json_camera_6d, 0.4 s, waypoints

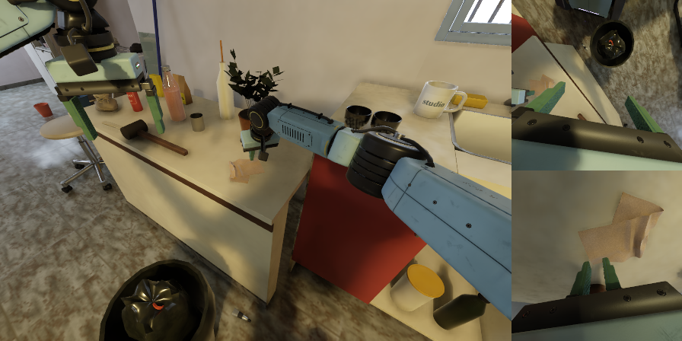R 1 -51 718, -12 47 88, -96 19 -23, 22. L -242 -77 387, 0 77 64, -98 13 -15, 110. Camera 1221, 0 -77 -64
{"right": {"position": [0.001, -0.051, 0.718], "rotation": [0.269, 0.865, -0.425, -0.956, 0.187, -0.225], "gripper": 0.022}, "left": {"position": [-0.242, -0.077, 0.387], "rotation": [0.198, 0.628, -0.753, -0.980, 0.125, -0.153], "gripper": 0.110}}

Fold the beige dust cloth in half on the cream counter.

{"right": {"position": [0.002, -0.049, 0.726], "rotation": [0.248, 0.865, -0.437, -0.963, 0.171, -0.209], "gripper": 0.022}, "left": {"position": [-0.242, -0.077, 0.387], "rotation": [0.198, 0.628, -0.753, -0.980, 0.126, -0.152], "gripper": 0.110}}
